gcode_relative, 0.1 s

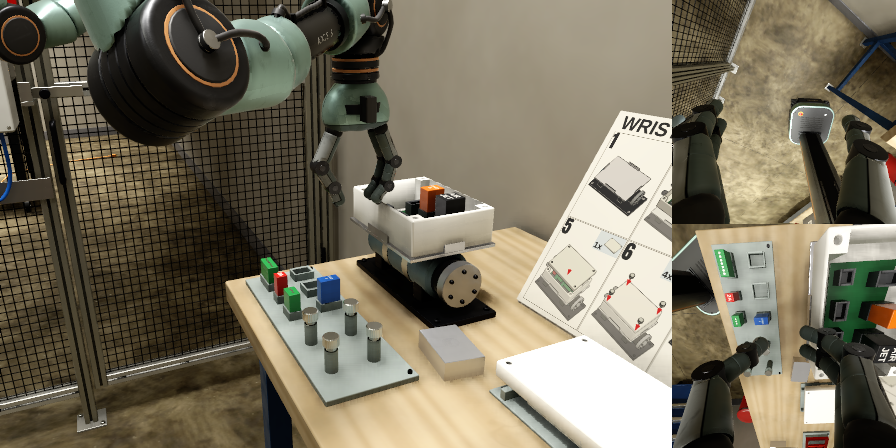R 384 -341 161, 1 0 -100, 87 -49 1, 34, tips 0 -26 145, 12 25 147, -12 25 147. L 547 297 242, 0 0 -100, 0 -100 0, 126, tips 0 75 145, 12 -74 147, -12 -74 147. Base. Camera -212 -764 384, 74 57 -34, 61 -80 -1

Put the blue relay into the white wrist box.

T1 G91 G1 X-9.6 Y3.9 Z-10.1 A0.0 B0.0 C0.0 S34.2
